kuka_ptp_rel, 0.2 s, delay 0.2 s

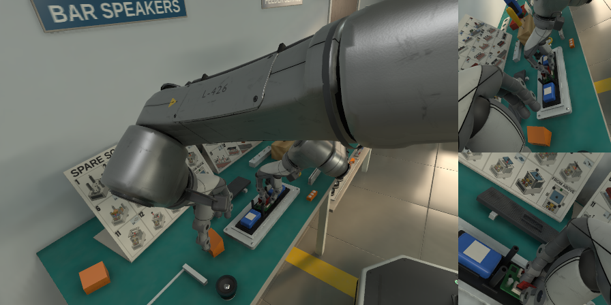R joints 63 1 -82 84 22 -93 107, 580 197 56, 5 5 -100, 99 -16 4, 2, tips 17 40 134, 26 57 136, 7 58 135, -11 47 60. L joints 84 89 -96 88 144 -63 -81, 566 486 218, 0 0 -100, -21 98 0, 66, tips 12 -10 134, 26 -92 135, 7 -92 135, -11 -44 71. Torso joints 705. Base. Camera 347 744 565, 48 -73 -49, -86 -49 -11

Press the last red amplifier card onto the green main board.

R: PTP_REL {A1 0.11, A2 -0.06, A3 0.16, A4 0.14, A5 0.07, A6 -0.25, A7 -0.05}
R: GRIP(7.7)
R: SET_thumb({thumb_x -1.2, thumb_y -3.0, thumb_z 0.1})
R: SET_index({index_x -0.7, index_y 3.9, index_z 0.4})
R: SET_middle({middle_x 0.1, middle_y 2.2, middle_z -0.1})
L: GRIP(66.4)
